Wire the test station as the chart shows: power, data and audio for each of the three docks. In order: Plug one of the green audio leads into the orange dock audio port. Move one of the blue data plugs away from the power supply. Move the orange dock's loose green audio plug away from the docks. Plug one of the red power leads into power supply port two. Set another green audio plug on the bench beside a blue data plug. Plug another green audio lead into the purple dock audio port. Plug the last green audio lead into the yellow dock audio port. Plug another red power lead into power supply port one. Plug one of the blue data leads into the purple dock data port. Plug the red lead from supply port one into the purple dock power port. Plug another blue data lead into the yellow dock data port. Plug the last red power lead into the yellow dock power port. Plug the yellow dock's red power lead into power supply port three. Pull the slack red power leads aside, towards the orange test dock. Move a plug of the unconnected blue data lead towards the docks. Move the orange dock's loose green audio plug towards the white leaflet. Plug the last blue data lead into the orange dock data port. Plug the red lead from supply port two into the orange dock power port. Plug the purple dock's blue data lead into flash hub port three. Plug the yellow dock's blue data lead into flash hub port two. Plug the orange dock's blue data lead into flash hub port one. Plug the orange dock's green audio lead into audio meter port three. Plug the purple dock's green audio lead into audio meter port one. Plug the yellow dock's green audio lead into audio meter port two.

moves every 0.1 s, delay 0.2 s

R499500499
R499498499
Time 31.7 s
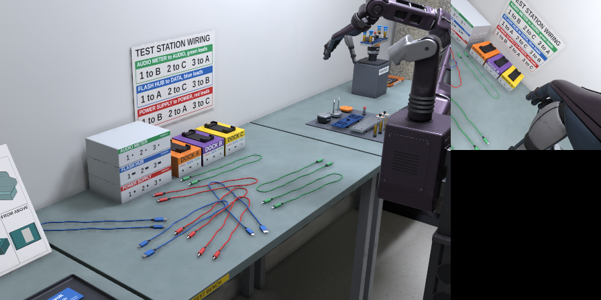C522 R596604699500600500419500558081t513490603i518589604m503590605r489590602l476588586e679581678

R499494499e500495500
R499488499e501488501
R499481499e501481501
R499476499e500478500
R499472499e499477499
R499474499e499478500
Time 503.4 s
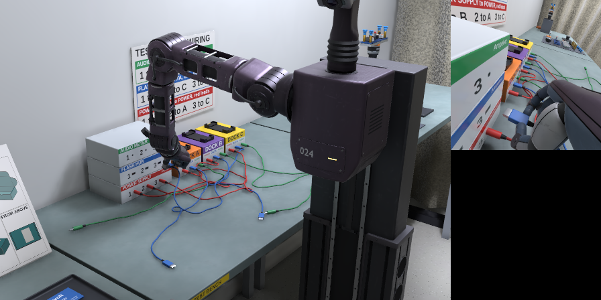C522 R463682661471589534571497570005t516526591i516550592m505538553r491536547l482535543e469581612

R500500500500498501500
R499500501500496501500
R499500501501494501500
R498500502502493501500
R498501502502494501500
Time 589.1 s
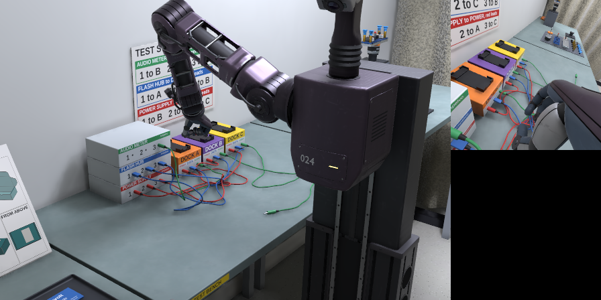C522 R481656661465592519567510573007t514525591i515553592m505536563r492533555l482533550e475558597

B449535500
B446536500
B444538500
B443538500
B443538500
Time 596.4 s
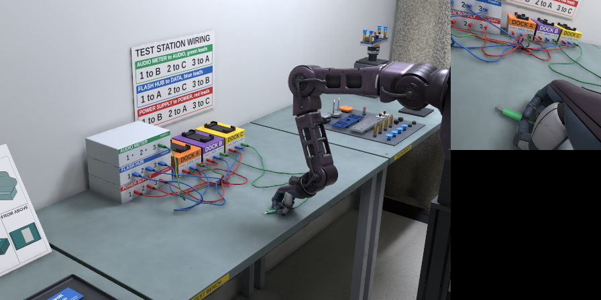C522 R543703625458589484465500594000t515529590i516547592m505536563r492533555l482533550e562605633

Rt501506499i501497498m500500498r500500498l500500498
Rt501507498i501497497m500500497
Rt500505499i500497499m500500497r500500497l501500498
Rt500503499i500498499m500500497l501500498
Ri500499500m500500497r500500498
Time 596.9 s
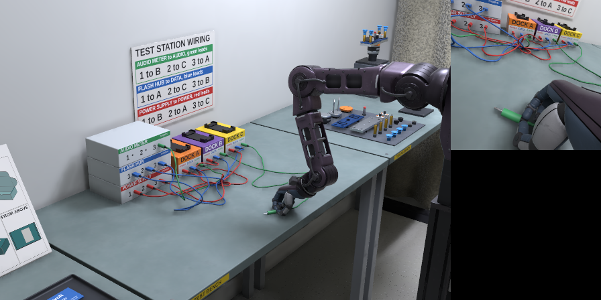C522 R543703625458589484465500594000t515529590i516544591m505536561r492533554l482533548e562605633

Ri500498499r500501498
Rt500503499i500497499l500501499
R500498499t501504498i501496498m500501499
R500495499m500501498r500501498l500501498
R501488499t501505498
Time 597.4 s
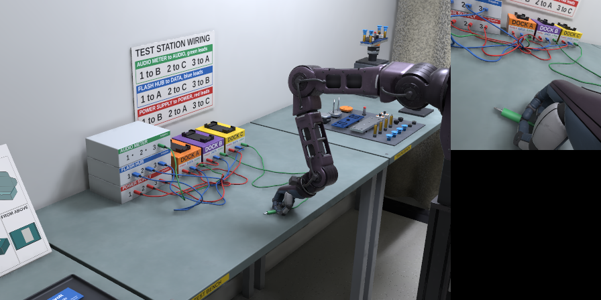C522 R543703625458589484465500594000t515529590i516544591m505536557r492534551l483533546e562605633

R501481499m500500498
R500473500r499501498l500500499
R500471500
R501475499
R501483499
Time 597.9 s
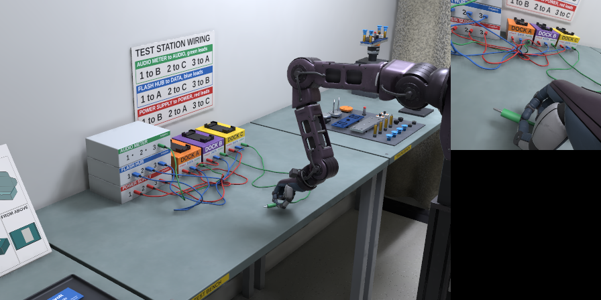C522 R543696625458589484465500594000t515530590i516544591m505537554r492535549l482534544e561598633

R501491499
hold
hold
R500500499
hold
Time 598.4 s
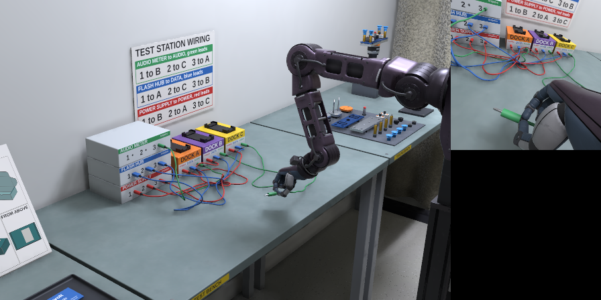C522 R543688625458589484465500594000t515530590i516544591m505537554r491536548l482534544e560590632

hold
R501499499500503500500
R501499499499506500500
R501498498499510499500
R500497498499514499500
R500496498499517499500
R500497498499518499500
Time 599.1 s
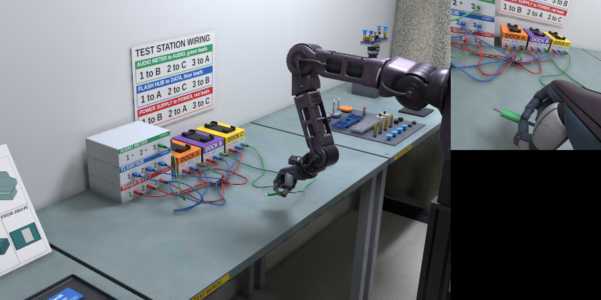C522 R543688625457589487472501596000t515530590i516544591m505537554r491536548l482534544e560590632

R500497498498518499500
R501497498498518499500
R500496498498519499500
R500496498499519499500
R500497498499518499500
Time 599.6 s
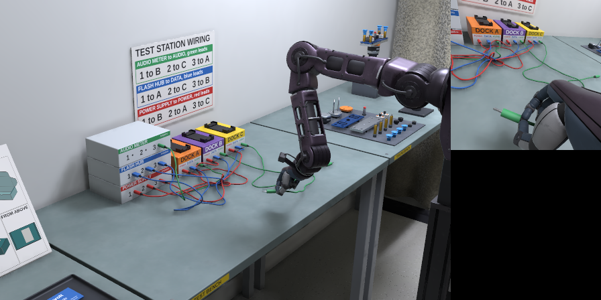C522 R543687625456590498503504600000t515530590i516544591m505537554r491536548l482534544e560589631

R501497499498518499500
R501497499498518500500
R500496499498519500500
R500497498498519500500
R499497498498518500500
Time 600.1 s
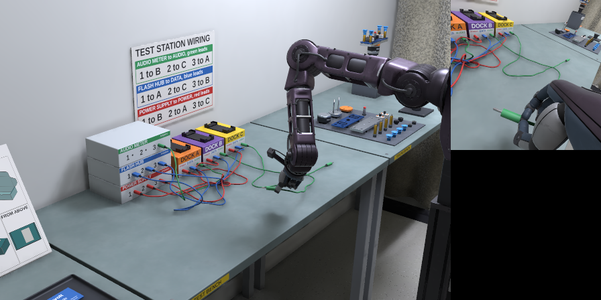C522 R543685625458590509536507593000t515530590i516544591m505537554r491536548l482534544e560589631

R500497498498517500500
R501497499498516500500
R500497499499512500500
R500498499500508500500
hold
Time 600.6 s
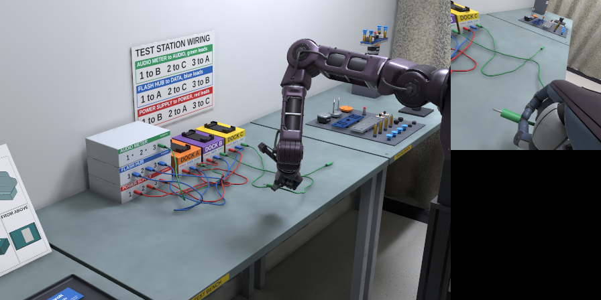C522 R543684625463591518563510577000t515530590i516544591m505537554r491536548l482534544e560589631

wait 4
R501500500
hold
hold
hold
B502498500
B507492500
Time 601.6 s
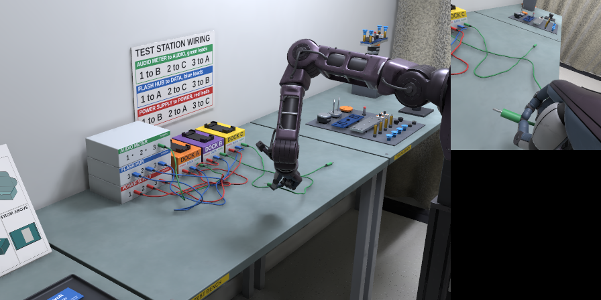C522 R543683625464591521568510572000t515530590i516544591m505537554r491536548l482534544e560589631

B514484500
B522475500
B529468500
B534462500
B539456499
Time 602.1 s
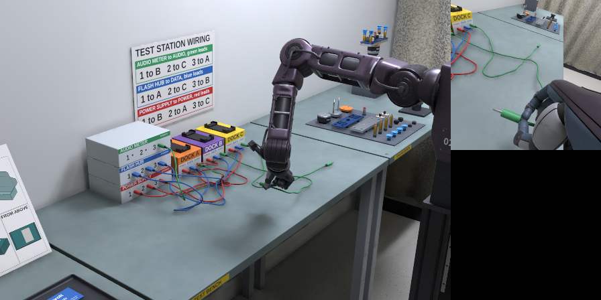C522 R535683625464591521568510572000t515530590i516544591m505537554r491536548l482534544e551589631

B542453499
B544451500
B543452500
B542453499
B540455499
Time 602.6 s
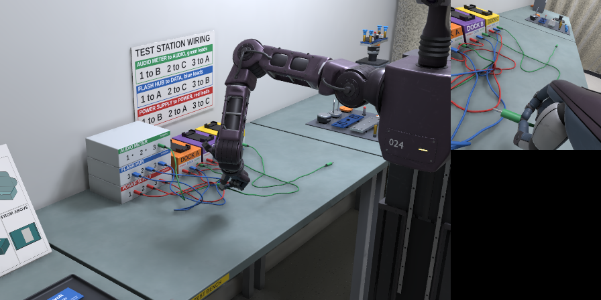C522 R502684624464591521568510572000t515530590i516544591m505537554r491536548l482534544e519589630

B535460500
B531465500
B525472500
B518480500
B510488500
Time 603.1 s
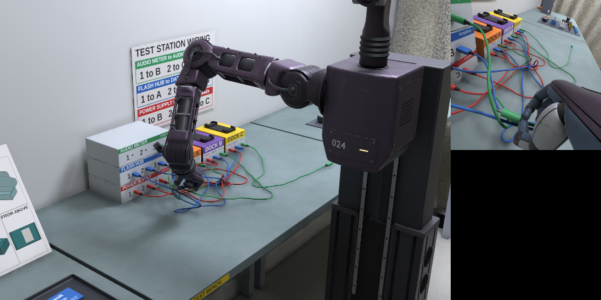C522 R471684623465591521569510572000t515530590i516544591m505537554r491536548l482534544e489589629

hold
hold
hold
hold
hold
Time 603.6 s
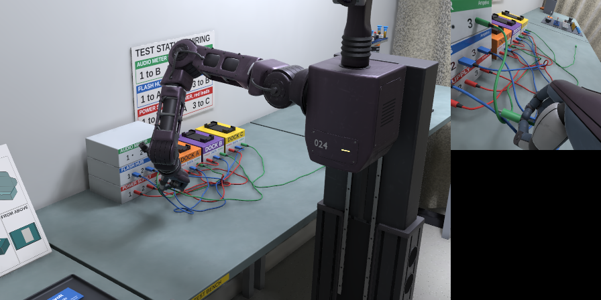C522 R464683623464591521568510572000t515530590i516544591m505537554r491536548l482534544e481589629

hold
hold
hold
R499495501
R497489503
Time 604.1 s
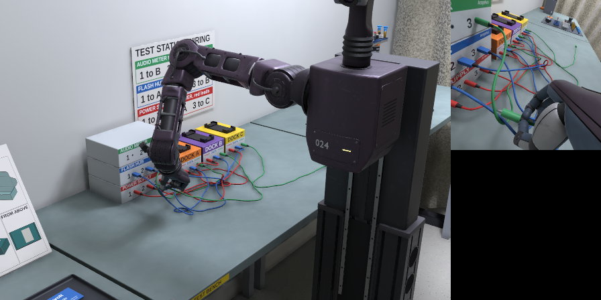C522 R464684623465591521568510572000t515530590i516544591m505537554r491536548l482534544e481589629

R494480507
R491472510e503467495
R487467513e504463493
R484467515
R482474516
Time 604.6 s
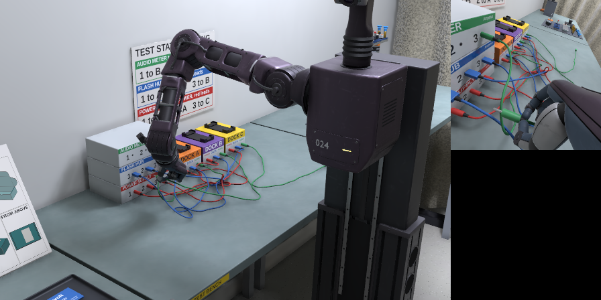C522 R461676626464591521569510572000t515530590i516544591m505537554r491536548l482534544e482580628

R482485516
R484495514
R487502511
R491505507
R494504504
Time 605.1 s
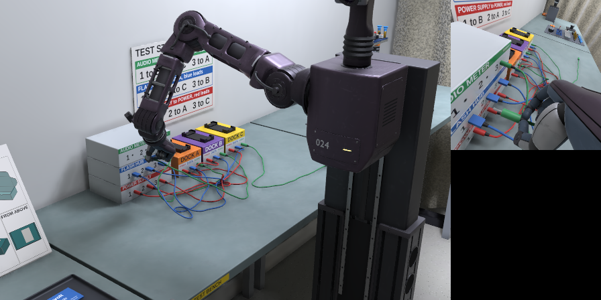C522 R452666634465591521568510572000t515530590i516544591m505537554r491536548l482534544e484570627

hold
R500500500
hold
hold
hold
R499500501
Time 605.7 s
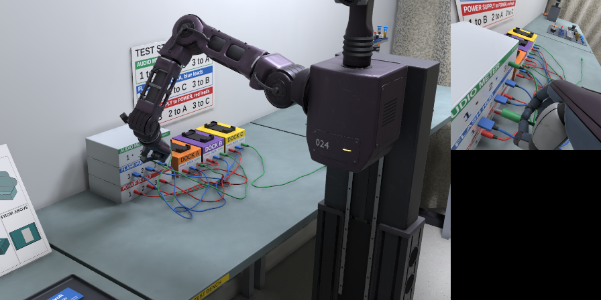C522 R450667637464591521568510572000t515530590i516544591m505537554r491536548l482534544e484572627

R496500502
R493501505499500500500
R492502506
R493501506
R494500505
R495500503
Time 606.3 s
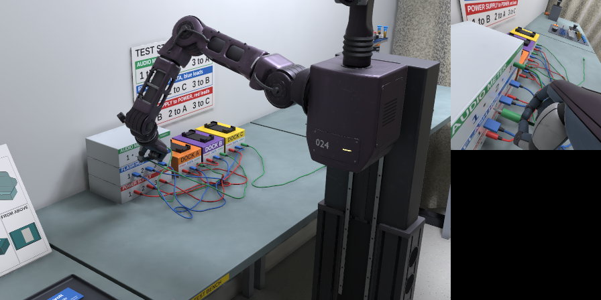C522 R447668638465591520568511572000t515530590i516544591m505537554r491536548l482534544e483574628

R496500502
R497499502
R498499501500500500500
hold
R499499500t501506498i501495498m500500499l500501499
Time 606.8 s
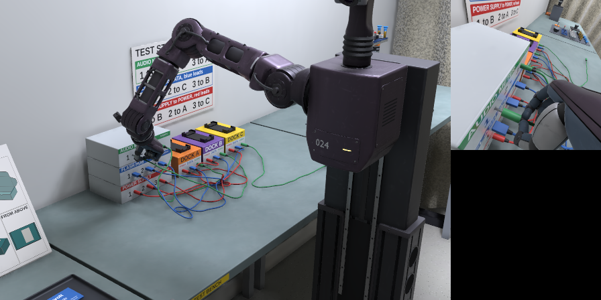C522 R444668641465591520568511572000t515530590i516544591m505537554r491536548l482534544e483575628

Rt501507497i501494497
Rt501508497i501493496r500501499
R499499500500500500500t501509496i501491495
Rt501510495i500490494
Rt501511494
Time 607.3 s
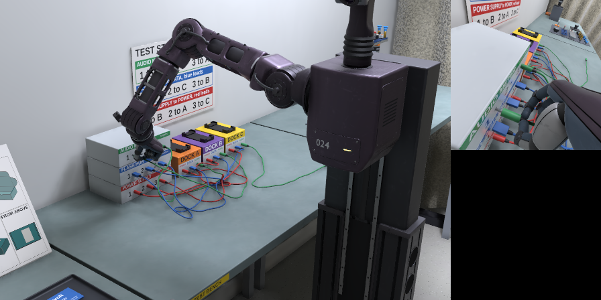C522 R444668641465591520569511572000t515530590i518544592m505537553r491536547l482535543e483575628

Rt502509496i502491495m500501499
Rt502510495i502490494
Rt503515492i503486491
Ri503486490
R499499500t503517490i503485489
R498499500
R497499501
R495499502
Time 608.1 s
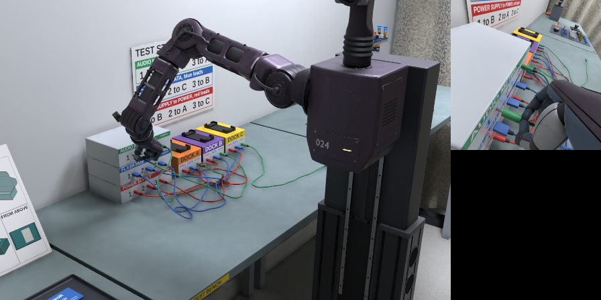C522 R444668641465592520569511572000t514531591i516543592m505538552r491536547l482535543e483575628

R494499504
R494499504
R492498504
R491499504
R491499504
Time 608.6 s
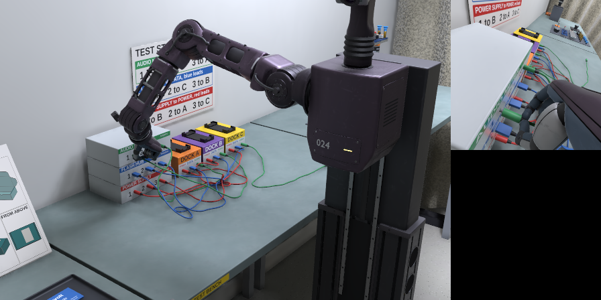C522 R443668642465592519569511572000t514531591i516544592m505538552r491536547l482535543e483576628

R493500502
hold
hold
hold
hold
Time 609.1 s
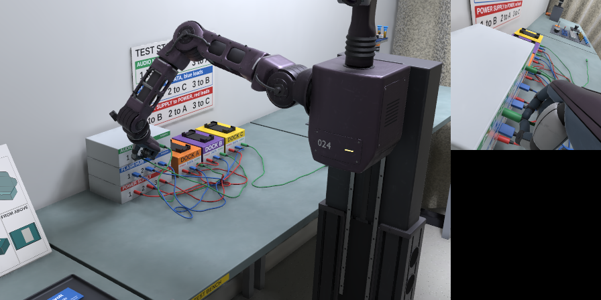C522 R442668642465592520569511572000t513532591i516544592m505538552r491536547l482535543e483577628

R494499502
R496500501t503513492i503486490
R498500500t503512493i503487492
R501500498t503511493i503488492
R503499497t502511494i502489493
R504499497t502510494
Rt502509495i502491494
R503499497t501508496i501492495
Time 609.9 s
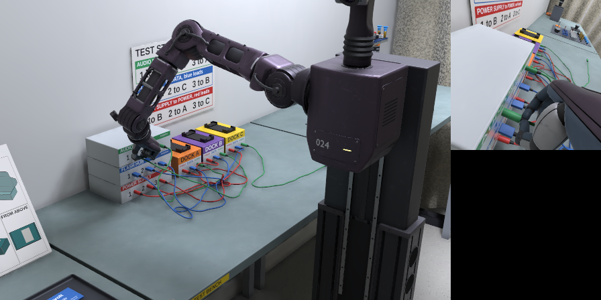C522 R442668642465591520569511572000t514531591i516544592m505538552r491536547l482535543e483576628

Ri501491495
Rt501509495i501490494
Ri501490493
Ri501491494m500499501
Rt500503497i500498496m500499504r500500502l500500502
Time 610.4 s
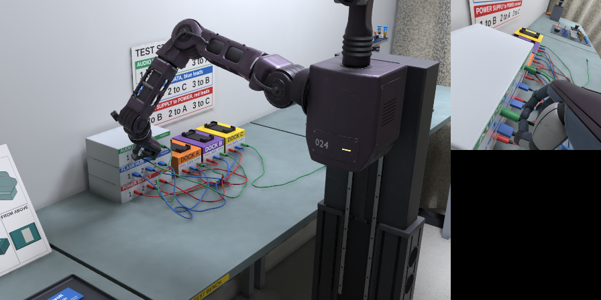C522 R442668642465592520569511572000t515531591i517544593m505538552r491536547l482535543e483575628

Rt500497499i499507499m500500506r500497505l501497504
Rt500495500i499509500m500499508r500498507l501498506
Rt500494501i499510501
Rt500496500i499505500r500500504l500500503
Rt500499500m500500502
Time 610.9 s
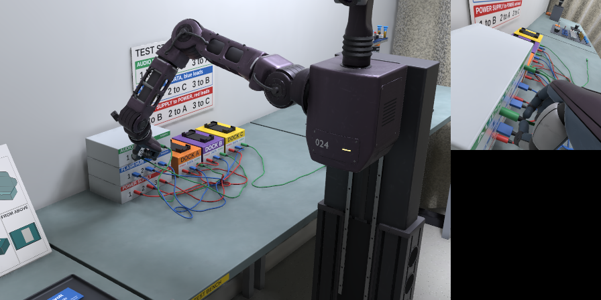C522 R442668642465592520569511572002t515529590i515549591m505537558r491534552l482533547e483575628

hold
Ri500499500
R501499499
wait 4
R502496498
R503493497
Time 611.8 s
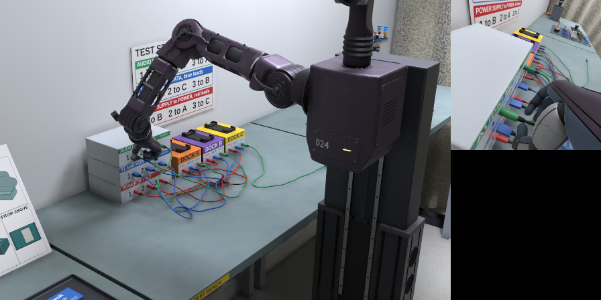C522 R442668642465592520569511572007t514526591i515553591m505536562r491534555l482533550e483575628

R507488495
R511483492
R514480488
R516480487
R513484489
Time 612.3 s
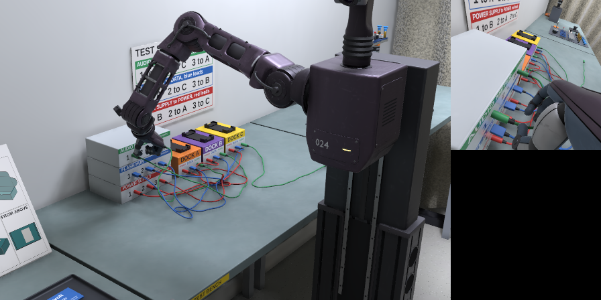C522 R445662640465591520569511572007t514526591i515553591m505536562r491534555l482533550e484571627

R509490492
R505495495
hold
hold
hold
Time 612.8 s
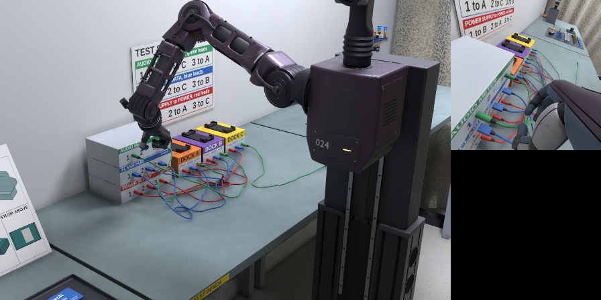C522 R450657636465591520568511572007t514526591i515553591m505536562r491534555l482533550e487563626

B497500497
B488501487
B475502473
B464503459
B454504447
B446505440
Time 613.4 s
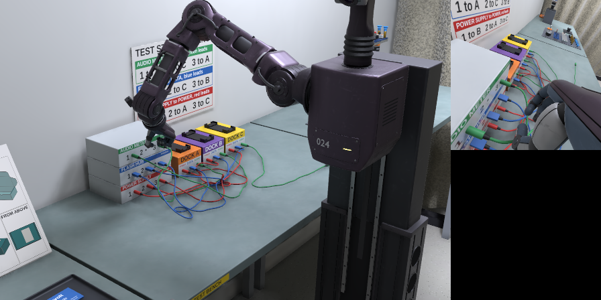C522 R456657643466592522571510569007t514526591i515553591m505536562r491534555l482533550e493563634

B442506436
B442507435
B444506436
B450505443
B458504453
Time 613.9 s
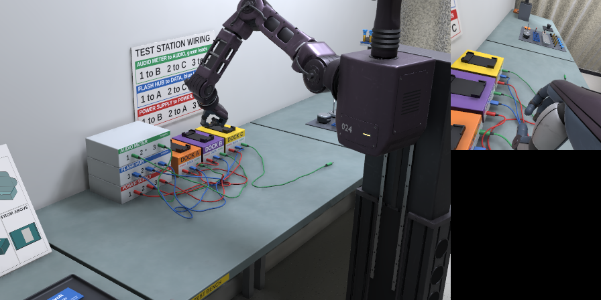C522 R498657691471592528585511551007t514526591i515553591m505536562r491534555l482533550e532563672

B467503464
B480502477
B492501491
hold
hold
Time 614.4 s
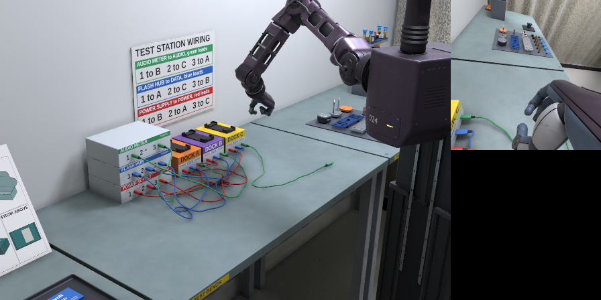C522 R535657717476592532592511537007t514526591i515553591m505536562r491534555l482533550e564563693

hold
hold
hold
hold
hold
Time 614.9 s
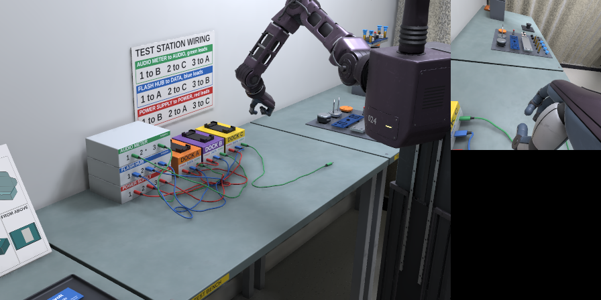C522 R534657717476592532592511537007t514526591i515553591m505536562r491534555l482533550e564563693

hold
hold
hold
R503501498500502500500
R506502498500504500500t500499500i500501500
R511505497501507499500
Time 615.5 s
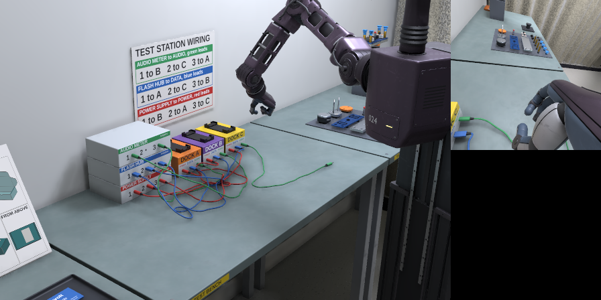C522 R535657717476592532592511537007t514526591i515553591m505536562r491534555l482533550e564563693

R516508497501510499500
R522511496501514499500
R525512495501517499500
R528513494502518499500
R528514494502518498500
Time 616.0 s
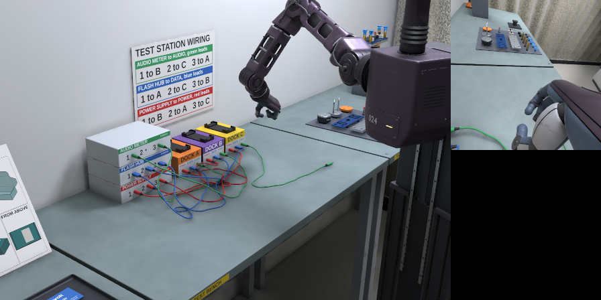C522 R541660716482591536597510523008t514525591i515554591m505536562r491534555l482533550e564565694

R528515495501519498500
R528515495500519498500
R529514495501519498500
R529514495501519498500
R529514495501519498500
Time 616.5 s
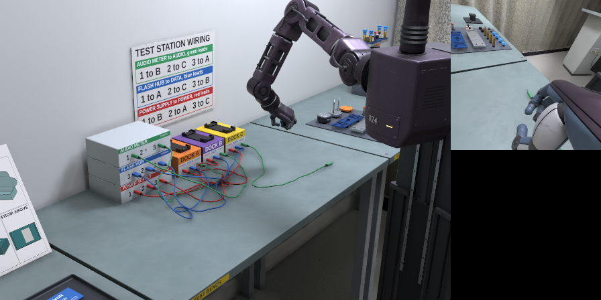C522 R556668714498591542599507491008t514525591i515554591m505536562r491534555l482533550e564569696

R528514495500518498500
R528514496500518498500
R528514496500519498500
R528514496500519498500
R528515495500519498500
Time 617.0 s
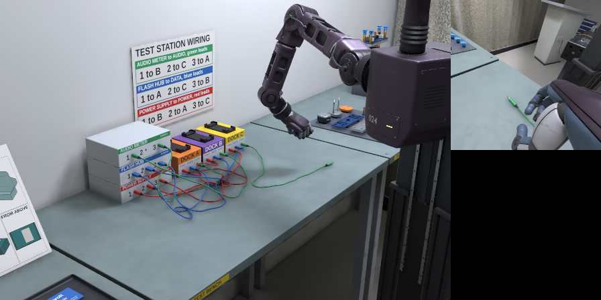C522 R570674713513590541592504462008t514525591i515554591m505536562r491534555l482533550e564574698

R528515496500518498500
R525517496500516498500
R521519496500513499500
R516522497500510499500
R510522498500507499500
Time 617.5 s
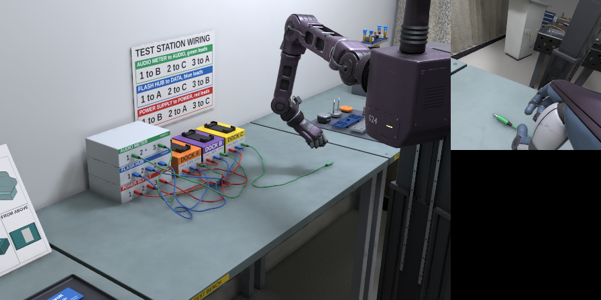C522 R586683711530589534573501432008t514525591i515554591m505536562r491534555l482533550e565581700

R505520498
R502514498500501500500
R500509498
R500504499
R500502499
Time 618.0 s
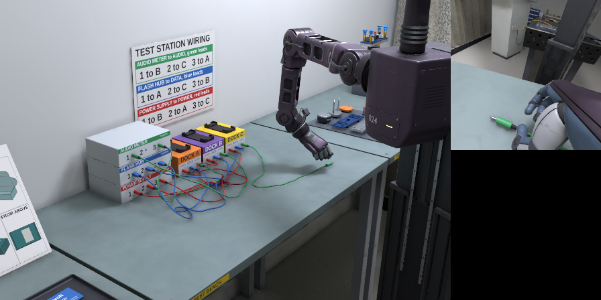C522 R591694710535589530565500424008t514525591i515554591m505536562r491534555l482533550e564592701

R500500499
hold
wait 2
R502502499500499500500
R504506499
R507511500500497500500
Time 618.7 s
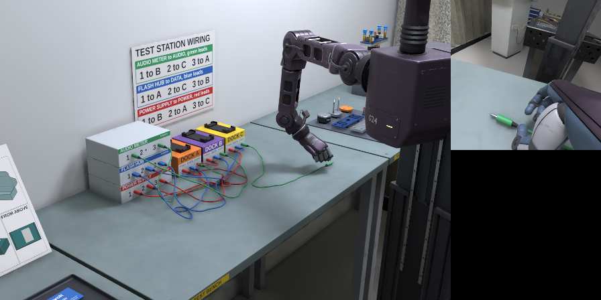C522 R591695710534589530565500424008t514525591i515554591m505536562r491534555l482533550e564593701

R508513500500497500500
R507514500500497500500
R504512499
R501509499
R500505499
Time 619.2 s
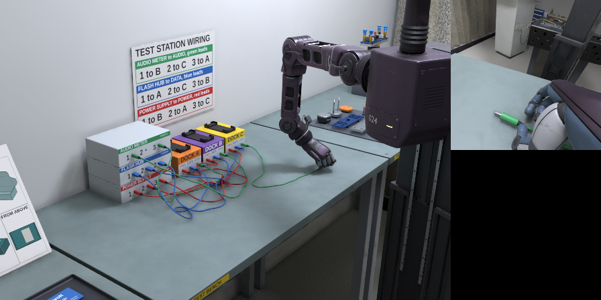C522 R594701710533589531568500427008t514525591i515554591m505536562r491534555l482533550e564598700

R500502499
hold
hold
Rt500505500i500495500
hold
hold
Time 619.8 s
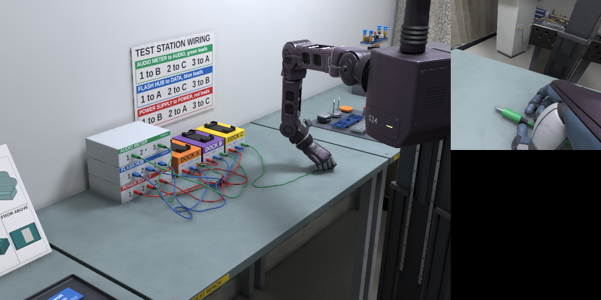C522 R594703711533589531569500427008t515525590i515554591m505536562r491534555l482533550e564601700

Ri501495500
hold
Rt500502500i501495500
Rt499503500i500495500
Rt500499500i500499500
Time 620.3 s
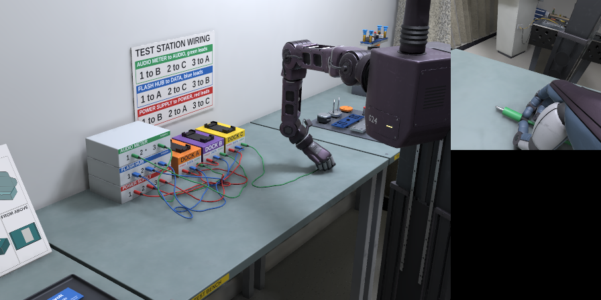C522 R594703711533589531569500427000t515529590i516547592m505536562r491534555l482533550e564601700

Rt500503499i500497498m500500499r500500499
Rt500506498i501494497m500500497r500500497l500500498
Rt500506498l501500498
Ri501495498m500500497
Rm500500497r500500498l501500498
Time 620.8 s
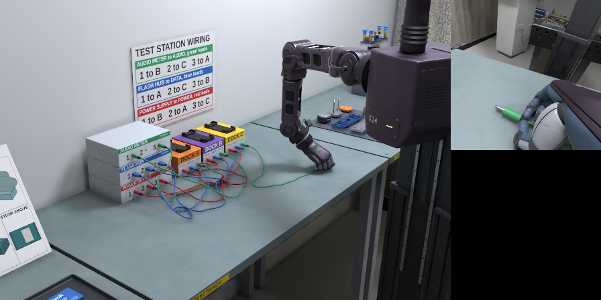C522 R594703711533589531569500427000t515530590i516544591m506536560r492534554l482533549e564601700

Rr500500498
Rm500500497r500500498l500500498
Rt500507497i501494497r500500498l500500498
R500498499t501510495i502491494m500500497r500500498
R500495499t501511495r500500498l500501498
R500488499t501509495i502492495m500501498r500501498
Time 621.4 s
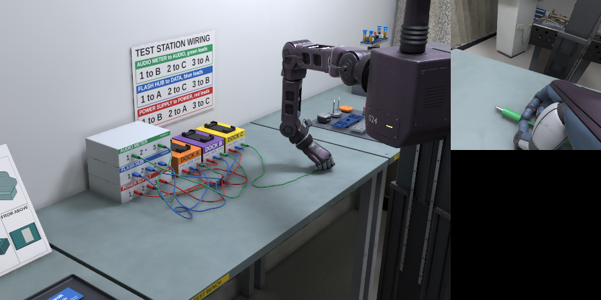C522 R594703711533589531569500427000t515530590i516544592m506537556r492534551l482533546e564601700

R500481498t500506497i501495497
R500474498t500505498i501496498l500501499
R500471499r500501499
R500475499
R500482499i501495497
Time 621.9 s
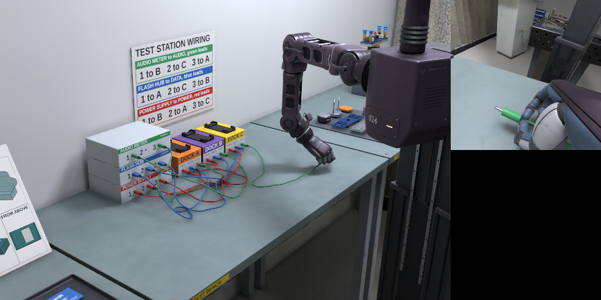C522 R594696710533589531569500427000t515530590i516544592m506537553r492535548l482534543e564593701

R500491499
hold
R500499499
hold
hold
